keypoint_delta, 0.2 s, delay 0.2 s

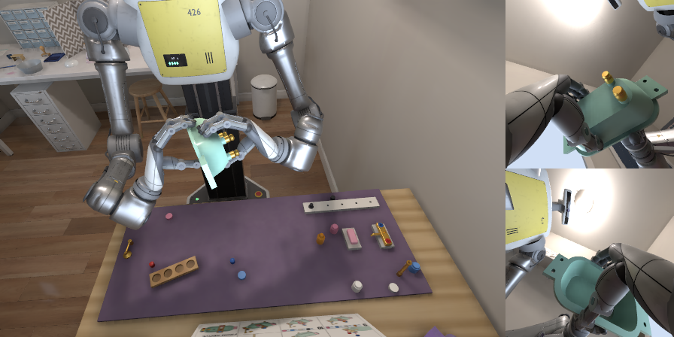R -157 392 481, 90 -7 43, -14 -98 14, 99, tips 8 -15 131, 26 103 135, 7 97 135, -11 103 131. L -112 380 439, -91 9 -40, 15 98 -13, 82, tips 10 1 134, 25 -97 135, 7 -98 135, -10 -98 131. Base. Camera 780, -4 72 69, 100 5 0

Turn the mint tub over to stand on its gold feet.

R500501500499483503502513498t496521502i498480500m499481498r500493501 L500501500500502500500493501t500501500i500498500m500499500r500499500 B500500500
